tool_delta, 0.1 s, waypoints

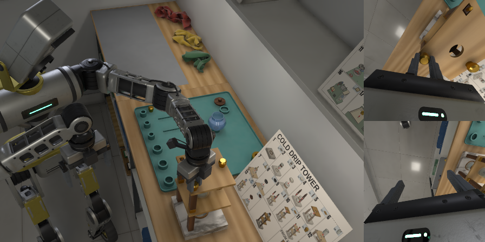R -231 844 659, 0 100 0, 77 0 63, 110. L 73 916 677, 0 100 0, 72 0 70, 25. Base. Camera 1205, 3 69 72, 100 -4 0

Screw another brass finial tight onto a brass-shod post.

R499500501 L501500506500500580475 B500500500
